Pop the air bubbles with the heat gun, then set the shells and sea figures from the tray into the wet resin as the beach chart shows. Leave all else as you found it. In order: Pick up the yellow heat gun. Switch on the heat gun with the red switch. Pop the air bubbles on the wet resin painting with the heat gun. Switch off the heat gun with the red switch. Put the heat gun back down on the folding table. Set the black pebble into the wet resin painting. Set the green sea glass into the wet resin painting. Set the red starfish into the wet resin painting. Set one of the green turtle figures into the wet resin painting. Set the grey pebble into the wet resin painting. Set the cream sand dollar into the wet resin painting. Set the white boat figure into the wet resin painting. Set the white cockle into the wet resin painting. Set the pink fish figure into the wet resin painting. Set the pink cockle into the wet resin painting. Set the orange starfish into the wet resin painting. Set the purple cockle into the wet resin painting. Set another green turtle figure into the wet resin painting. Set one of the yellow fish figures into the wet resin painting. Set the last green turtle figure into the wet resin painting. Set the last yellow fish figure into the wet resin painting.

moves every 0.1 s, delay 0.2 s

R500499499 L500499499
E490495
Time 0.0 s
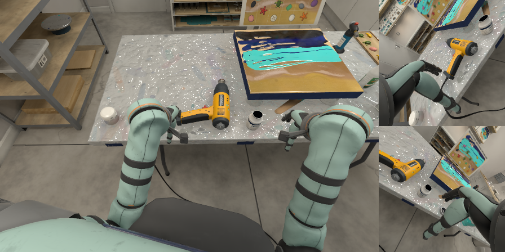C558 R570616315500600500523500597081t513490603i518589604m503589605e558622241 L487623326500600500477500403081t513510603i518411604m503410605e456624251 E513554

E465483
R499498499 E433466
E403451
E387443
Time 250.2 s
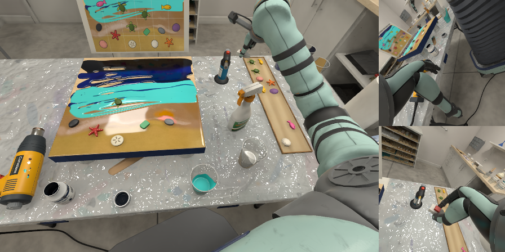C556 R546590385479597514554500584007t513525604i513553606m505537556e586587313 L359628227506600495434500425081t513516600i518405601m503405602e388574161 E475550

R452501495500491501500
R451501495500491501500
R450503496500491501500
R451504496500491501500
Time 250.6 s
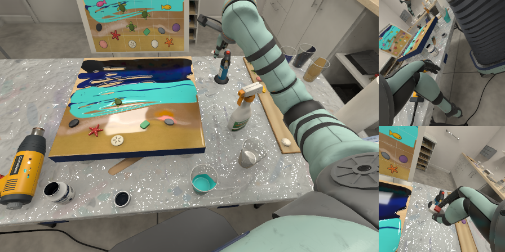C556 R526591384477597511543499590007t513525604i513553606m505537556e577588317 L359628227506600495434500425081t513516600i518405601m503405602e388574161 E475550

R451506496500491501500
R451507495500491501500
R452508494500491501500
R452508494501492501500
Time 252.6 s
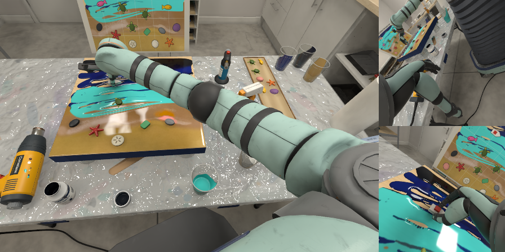C556 R438619378475597498492500600007t513525604i513553606m505537556e516577317 L360628227506600495434500425081t513516600i518405601m503405602e389574161 E475550

hold
hold
R502498499
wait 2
R502499499
R503500499
R503501499
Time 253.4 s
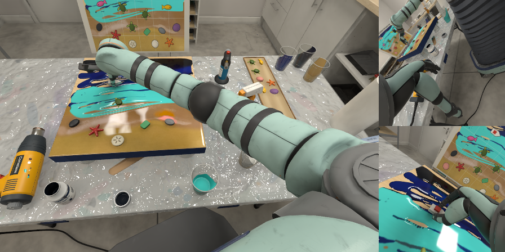C556 R438619378474597498492500600007t513525604i513553606m505537556e516577317 L360628227506600495434500425081t513516600i518405601m503405602e389574161 E475550

R503502499
R503502498501500500500
R502501498
R502500499
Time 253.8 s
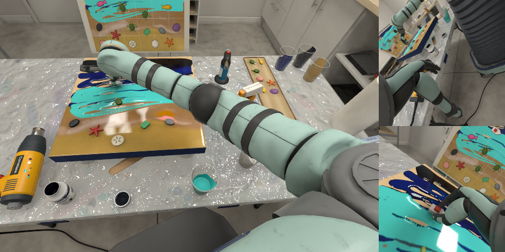C556 R438620377474597498492500600007t513525604i513553606m505537556e517578317 L360628227506600495434500425081t513516600i518405601m503405602e389574161 E475550

hold
hold
Rt501504500i500496499
Rt500501500i500499500
Rt500499500i500501500
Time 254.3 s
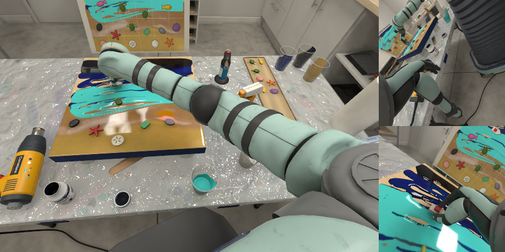C556 R439621377474597499492499600007t513525604i513553606m505537556e517578317 L360628227506600495434500425081t513516600i518405601m503405602e389574161 E475550

Ri500501500
Rt500498500i500502500
Rt500498500i500503500
Rt500494500i500506500m500500501
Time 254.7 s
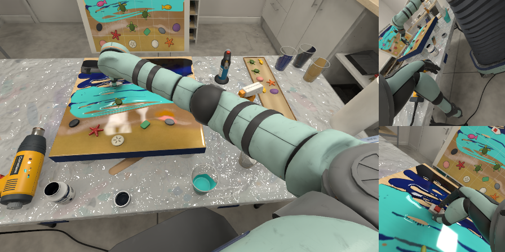C556 R439621377474597499492499600009t513524604i513554606m505537556e517578317 L360628227506600495434500425081t513516600i518405601m503405602e389574161 E475550

Rt500495500i500506500m500499503
Rm500500504
Rm500500504
Rm500501503
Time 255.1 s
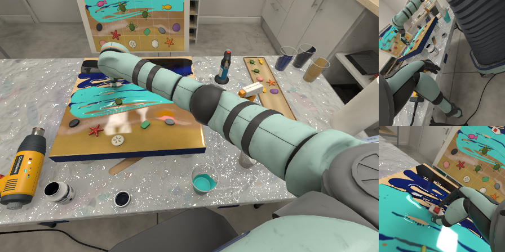C556 R439621377474597499492499600017t513519604i513560606m505536558e517578317 L360628227506600495434500425081t513516600i518405601m503405602e389574161 E475550

hold
hold
Rm500500501
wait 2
R503491499t500495500i500504500
R507483499t500492500i500507500
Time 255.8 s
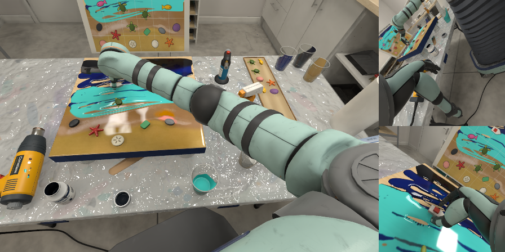C556 R439621377474597499492499600018t513518604i513562606m505537562e517578317 L360628227506600495434500425081t513516600i518405601m503405602e389574161 E475550

R517479501500499500500
R526478502499497500500e526503511
R536476504499496500500
R543476505500495500500
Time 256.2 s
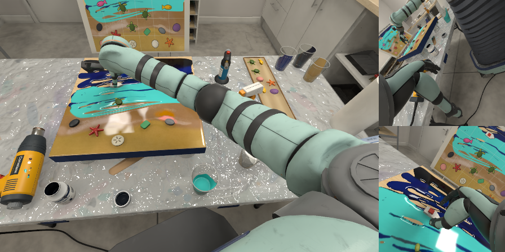C556 R442615377474597499491499600027t513512605i513567606m505537562e522579319 L360628227506600495434500425081t513516600i518405601m503405602e389574161 E475550

R547478505500494499500
R548479504499494499500
R548480504499493499500
R549481504500492499500e542496505
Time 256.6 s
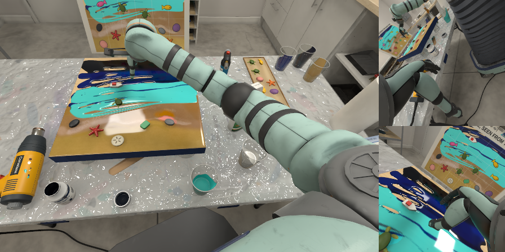C556 R459606379475597497484499599030t513510604i513568606m505537562e538582323 L360628227506600495434500425081t513516600i518405601m503405602e388574161 E475550

R550484503500491499500
R550486503500490498500
R550488503499489498500
R550489504499489499500
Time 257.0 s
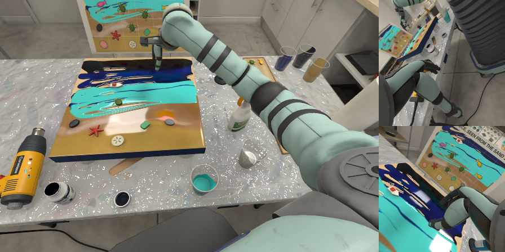C556 R480598381477597495473499596030t513510604i513568606m505537562e557582325 L359628227506600495434500425081t513516600i518405601m503405602e388574161 E475550

R550488504500489499500
R550487504500489499500
R551490504500488499500
R551493504500487499500
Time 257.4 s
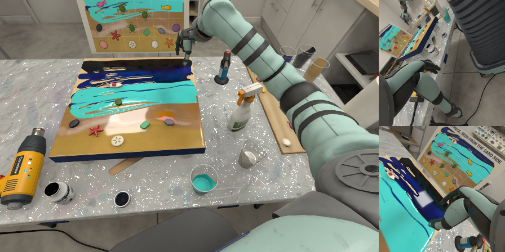C556 R502594382480598492457499590030t513510604i513568606m505537562e575580323 L359628227506600495434500425081t513516600i518405601m503405602e388574162 E475550

R551494505501486498500e523495491
R551495505501486498500
R551496505500486498500
R551496504501486499500
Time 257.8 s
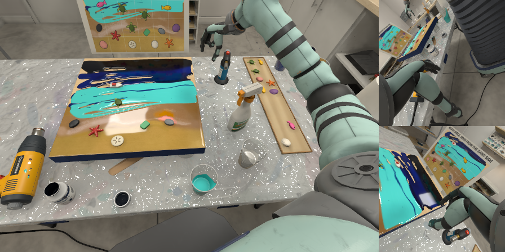C556 R524590384484598489440499580030t513510604i513568606m505537562e588576318 L359628227506600495434500425081t513516600i518405601m503405602e388574162 E475550

R550496502501485499500
R550497499501485498500
R550498494501484498500e511493495
R549500490501484498500
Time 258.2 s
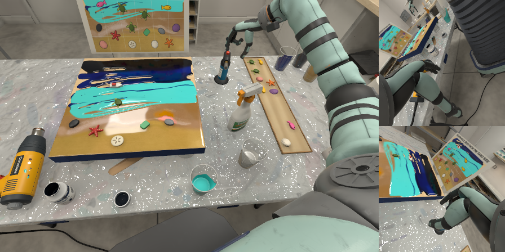C556 R549589386488599488422499562030t513510604i513568606m505537562e597571314 L359628227506600495434500425081t513516600i518405601m503405602e388574162 E475550

R548503489502483498500
R549505487502483498500
R546509482501483499500
R543512478501482499500
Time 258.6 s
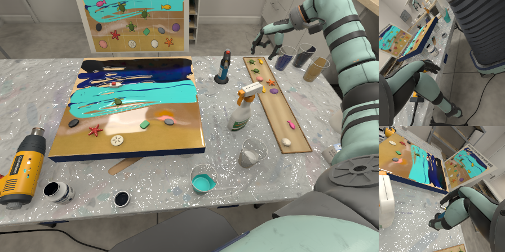C556 R571590382493599489409499541030t513510604i513568606m505537562e602569311 L359628227506600495434500425081t513516600i518405601m503405602e388574161 E475550

R538516474501482498500
R532520471501482498500
R530521470502482499500
R530522470502482499500
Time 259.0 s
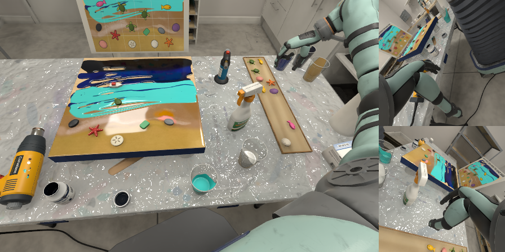C556 R589596372497599490401499515030t513510604i513568606m505537562e608569305 L359628227506600495434500425081t513516600i518405601m503405602e388574161 E475550

R526522470501482499500e509509484
R521523469501482499500
R515525470501482499500
R509528471501482500500e508507483
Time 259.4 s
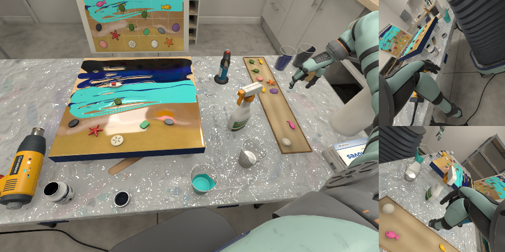C556 R600605361499600494400499490030t513510604i513568606m505537562e612572299 L359628227506600495434500425081t513516600i518405601m503405602e388574162 E475550

R503531473501482500500e508506484
R499533474501482500500
R496534474501482501500e502515485
R494533475501482501500
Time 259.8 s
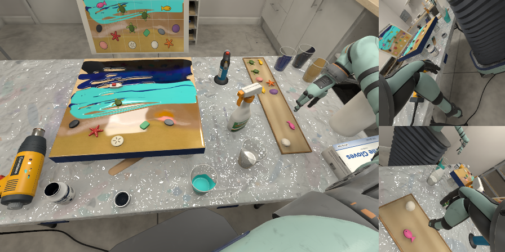C556 R604620347501600497408500460030t513510604i513568606m505537562e616578289 L359628227506600495434500425081t513516600i518405601m503405602e388574162 E475550

R495530477501484501500
R497525480501487500500
R498519487501491500500
R498514493501495500500
